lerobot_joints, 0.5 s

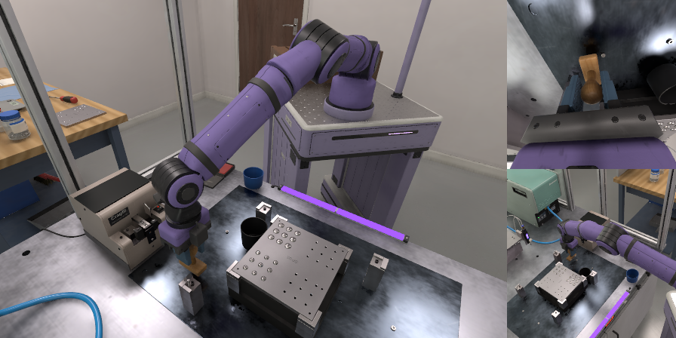R joints 39 73 -25 52 28 60 73, 772 -693 77, 0 1 -100, -71 71 0, 30. Camera 1199 -633 573, -81 15 -56, 18 98 1
{"j1.pos": 39.0, "j2.pos": 73.2, "j3.pos": -24.8, "j4.pos": 52.1, "j5.pos": 28.0, "j6.pos": 59.6, "j7.pos": 73.4, "grip.pos": 32}

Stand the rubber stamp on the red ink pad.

{"j1.pos": 38.5, "j2.pos": 63.2, "j3.pos": -25.1, "j4.pos": 64.6, "j5.pos": 26.8, "j6.pos": 57.9, "j7.pos": 68.4, "grip.pos": 24}
